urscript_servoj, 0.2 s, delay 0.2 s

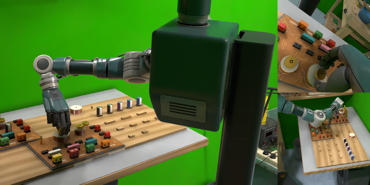R joints 52 33 -50 63 88 -107 -117, 521 -197 62, 0 0 -100, -77 64 0, 34, tips 15 22 125, 24 71 125, 6 71 125, -10 40 66, -22 39 59. Torso joints 785. Base. Camera -150 931 705, 31 -88 -36, -94 -35 4
servoj([0.9111, 0.5776, -0.8782, 1.0979, 1.5273, -1.8735, -2.0373])
rq_move(164)
set_thumb([0.015, 0.022, 0.125])
set_index([0.024, 0.071, 0.125])
set_middle([0.006, 0.071, 0.125])
set_ring([-0.010, 0.040, 0.066])
set_little([-0.022, 0.039, 0.059])
set_torso([0.785])
set_base([0.000, 0.000, 0.0000])

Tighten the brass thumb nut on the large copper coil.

servoj([0.8997, 0.5836, -0.8654, 1.1015, 1.5311, -1.8577, -2.0086])
rq_move(191)
set_thumb([0.015, 0.028, 0.125])
set_index([0.024, 0.066, 0.125])
set_middle([0.006, 0.066, 0.125])
set_ring([-0.010, 0.041, 0.066])
set_little([-0.021, 0.039, 0.059])
set_base([0.000, 0.000, -0.0001])
